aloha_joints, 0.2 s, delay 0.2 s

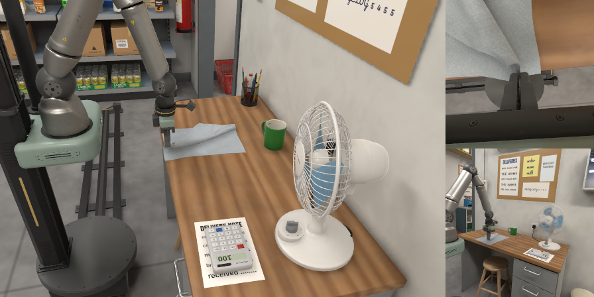R joints 4 24 -11 137 13 20 -25, 369 -80 53, 0 0 -100, -3 -100 0, 2. Torso joints 471. Base. Camera 279 -1102 709, 23 80 -55, 97 -25 4
[0.069, 0.416, -0.187, 2.400, 0.227, 0.345, -0.429, 0.02, 0.471, 0.000, 0.000, 0.000]

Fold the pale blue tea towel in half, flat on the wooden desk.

[0.156, 0.504, -0.127, 2.410, 0.259, 0.243, -0.495, 0.18, 0.471, 0.000, 0.000, 0.000]
